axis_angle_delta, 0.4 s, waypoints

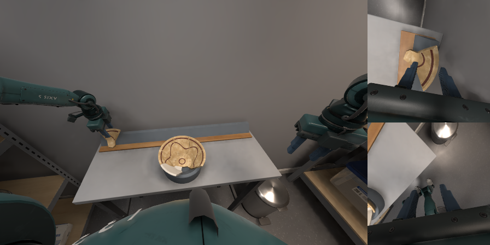R 368 -330 211, 0 0 -100, -35 -94 0, 47. L 505 434 83, 18 4 -98, 96 22 18, 47. Base. Head 6 42. Camera 113 9 532, 74 8 -67, 11 -99 0

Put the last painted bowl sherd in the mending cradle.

right position: 0.0 0.0 0.0
left position: 0.4 0.1 -1.9; rotation: -0.10 -0.99 0.11 0.3
base: 0.0 0.0 0.0
